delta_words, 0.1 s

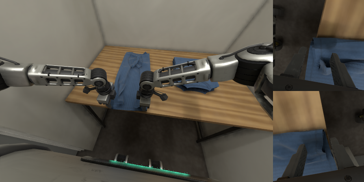R 46 473 268, 1 100 5, -15 5 -99, 46. L -151 471 284, 1 100 5, 15 -5 99, 45. Base. Head 8 52. Camera 529, 0 79 61, 100 0 0

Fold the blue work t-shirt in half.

R down 13 L right 1 down 14 E500500
